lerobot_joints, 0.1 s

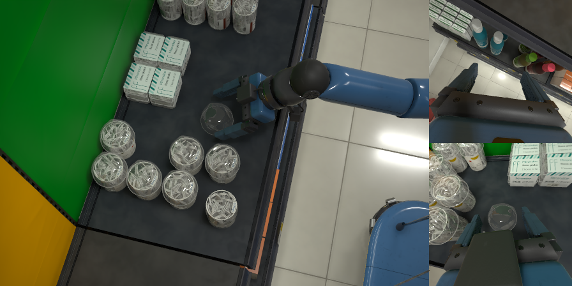R joints -13 33 79 2 -62 -3, 769 -51 38, 74 20 -64, 26 -96 0, 90. L joints 52 34 90 17 -100 153, 505 649 54, 47 12 -87, 30 -95 3, 94. Torso joints 818. Camera 636 446 1101, 11 -37 -92, -97 -24 -2
{"right_j1.pos": -12.9, "right_j2.pos": 32.8, "right_j3.pos": 79.0, "right_j4.pos": 1.8, "right_j5.pos": -61.7, "right_j6.pos": -2.5, "right_grip.pos": 96, "left_j1.pos": 51.8, "left_j2.pos": 33.9, "left_j3.pos": 90.2, "left_j4.pos": 17.5, "left_j5.pos": -99.6, "left_j6.pos": 152.5, "left_grip.pos": 100, "t1.pos": 818.3}

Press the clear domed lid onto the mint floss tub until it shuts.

{"right_j1.pos": -13.0, "right_j2.pos": 33.2, "right_j3.pos": 76.1, "right_j4.pos": 1.8, "right_j5.pos": -59.2, "right_j6.pos": -2.6, "right_grip.pos": 96, "left_j1.pos": 51.8, "left_j2.pos": 33.9, "left_j3.pos": 90.2, "left_j4.pos": 17.5, "left_j5.pos": -99.6, "left_j6.pos": 152.5, "left_grip.pos": 100, "t1.pos": 818.3}
